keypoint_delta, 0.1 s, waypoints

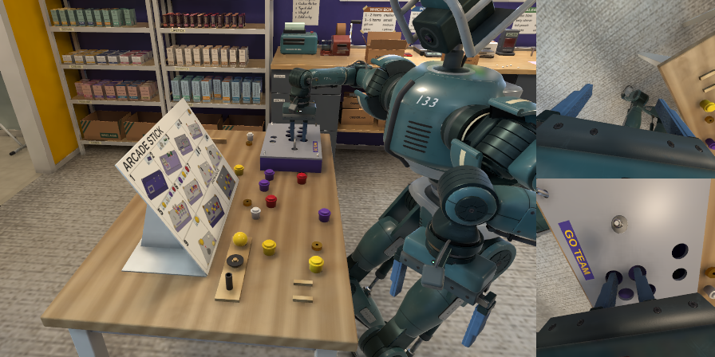R 105 507 1203, 0 100 0, -100 0 9, 29. L 249 453 394, 0 100 0, -63 0 78, 110. Base. Camera 572, 0 49 87, 100 0 0

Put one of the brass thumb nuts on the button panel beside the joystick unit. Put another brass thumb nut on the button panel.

R501482501498500498498500498 L500500500500500501499500499 B501501500
